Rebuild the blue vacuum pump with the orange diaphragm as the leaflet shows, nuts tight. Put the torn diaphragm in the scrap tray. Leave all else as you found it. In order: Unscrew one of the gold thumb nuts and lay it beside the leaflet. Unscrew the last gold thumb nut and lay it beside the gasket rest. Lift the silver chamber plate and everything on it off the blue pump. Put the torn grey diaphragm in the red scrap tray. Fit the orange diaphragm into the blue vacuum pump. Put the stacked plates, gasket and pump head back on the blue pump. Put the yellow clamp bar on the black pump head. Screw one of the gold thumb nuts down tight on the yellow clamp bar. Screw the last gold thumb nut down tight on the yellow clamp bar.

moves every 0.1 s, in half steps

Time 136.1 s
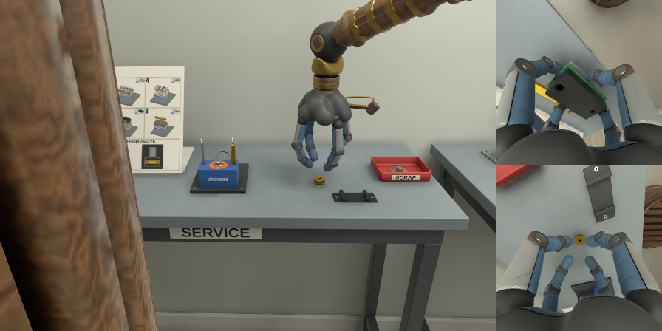C526 R542600467500600500407500462043t500469679i531500679m500532679r469500679e593483387 L389610448500600500497500400050t500534678i554500678m500464678r445500678e305497402

L497486500
L499494498
hold
hold
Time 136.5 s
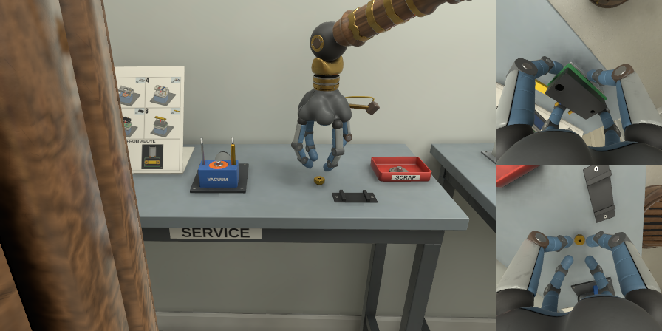C526 R542600467500600500407500462043t500469679i531500679m500532679r469500679e593483387 L389608448500600500497500400050t500534678i554500678m500464678r445501678e305496402

L502488499
L504478499
L507464499
L513450500
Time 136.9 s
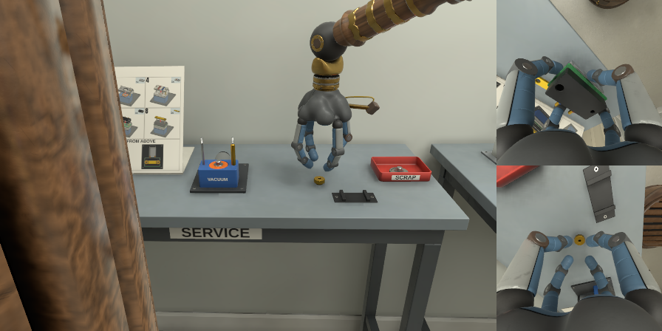C526 R542600467500600500407500462043t500469679i531500679m500532679r469500679e593483387 L391602448500600500497500400050t500534678i554500678m500464678r445501678e305494402

L520434501e510464512
L531422505e519458518
L545420506e531458526
L556422510
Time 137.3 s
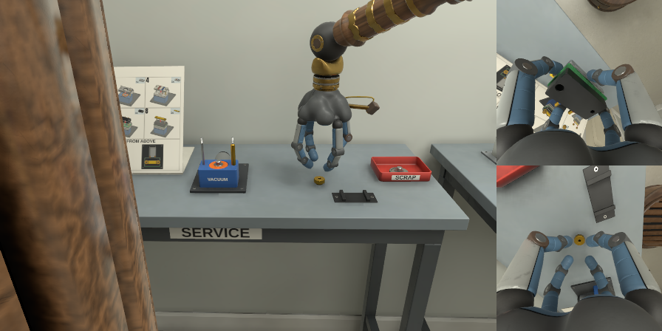C526 R542600467500600500407500462043t500469679i531500679m500532679r469500679e593483387 L397588450500600500497500400050t500534678i554500678m500464678r445501678e308485405

L570432514503500500500
L578448514
L585464516e575490547
L592474518502500499500e583496547
